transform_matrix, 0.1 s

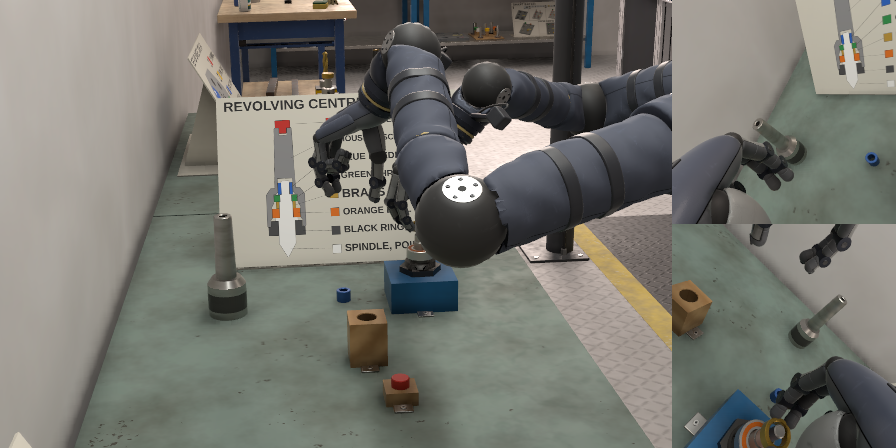R 512 59 129, 1 1 -100, 74 67 2, 22, tips 15 28 124, 23 65 125, 6 65 125, -10 43 56, -22 42 51. L 539 219 218, 0 -1 -100, -99 11 0, 53, tips 15 -12 125, 24 -81 126, 6 -81 125, -10 -40 66, -21 -39 60. Base. Camera -118 1423 609, 47 -83 -31, -87 -49 -3
right matrix: -0.670 0.742 0.010 0.512 0.742 0.670 0.012 0.059 0.002 0.015 -1.000 0.129; gripper: 0.022; thumb: 0.015 0.028 0.124; index: 0.023 0.065 0.125; middle: 0.006 0.065 0.125; ring: -0.010 0.043 0.056; little: -0.022 0.042 0.051
left matrix: -0.110 -0.994 0.000 0.539 -0.994 0.110 -0.006 0.219 0.006 0.000 -1.000 0.218; gripper: 0.053; thumb: 0.015 -0.012 0.125; index: 0.024 -0.081 0.126; middle: 0.006 -0.081 0.125; ring: -0.010 -0.040 0.066; little: -0.021 -0.039 0.060
base: 0.000 0.000 0.000

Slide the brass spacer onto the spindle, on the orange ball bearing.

right matrix: -0.670 0.742 0.009 0.511 0.743 0.670 0.015 0.060 0.005 0.017 -1.000 0.112; gripper: 0.007; thumb: 0.016 0.037 0.121; index: 0.023 0.060 0.124; middle: 0.006 0.059 0.123
left matrix: -0.110 -0.994 0.000 0.540 -0.994 0.110 -0.007 0.220 0.007 -0.001 -1.000 0.218; ring: -0.010 -0.040 0.065
